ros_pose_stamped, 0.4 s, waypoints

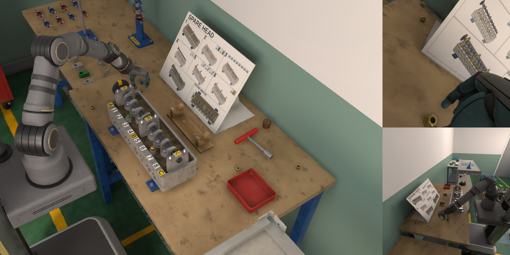R 527 240 30, 0 0 -100, 94 -34 0, 20, tips 13 17 105, 13 62 106, 5 36 62. Base. Camera -20 -934 1101, 39 58 -72, 84 -55 2
pose: {position: {x: 0.5270, y: 0.2401, z: 0.0298}, orientation: {x: 0.819, y: 0.573, z: 0.000, w: 0.000}}
gripper: {position: 0.0196}
thumb: {thumb_x: 0.0128, thumb_y: 0.0169, thumb_z: 0.1047}
index: {index_x: 0.0128, index_y: 0.0616, index_z: 0.1056}
middle: {middle_x: 0.0054, middle_y: 0.0365, middle_z: 0.0625}
base: {forward: 0.0000, left: 0.0000, turn_left: 0.000}

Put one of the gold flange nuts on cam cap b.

pose: {position: {x: 0.5264, y: 0.2399, z: 0.0139}, orientation: {x: 0.824, y: 0.567, z: 0.000, w: 0.000}}
gripper: {position: 0.0113}
thumb: {thumb_x: 0.0128, thumb_y: 0.0226, thumb_z: 0.1046}
index: {index_x: 0.0129, index_y: 0.0559, index_z: 0.1055}
middle: {middle_x: 0.0054, middle_y: 0.0362, middle_z: 0.0627}
base: {forward: 0.0000, left: 0.0003, turn_left: 0.000}
